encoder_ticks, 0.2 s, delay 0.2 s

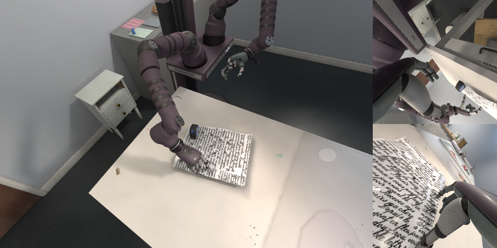R joints 91 42 54 74 -14 41 -73, 422 -758 945, 6 -13 -99, 97 24 3, 82, tips 17 -25 137, 14 110 141, 6 35 80, -9 32 70, -22 32 62. L joints -15 45 12 113 63 52 115, 363 -214 1032, 16 -98 -10, 92 11 38, 67, tips 15 -1 140, 24 -83 141, 6 -83 141, -9 -32 70, -22 -32 62. Torso joints 594. Camera 664 -994 1754, -40 42 -81, 83 54 -13
3083,2526,2658,2888,1892,2513,1217,82,17,-25,137,14,110,141,6,35,80,-9,32,70,-22,32,62,1873,2565,2190,3335,2766,2644,3360,67,15,-1,140,24,-83,141,6,-83,141,-9,-32,70,-22,-32,62,594

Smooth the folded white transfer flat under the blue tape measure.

3110,2484,2682,2871,1917,2570,1215,82,16,-25,138,15,109,141,6,35,80,-9,32,70,-22,32,62,1873,2566,2190,3335,2766,2644,3360,67,15,-1,139,24,-83,141,6,-83,141,-9,-32,70,-22,-32,62,594
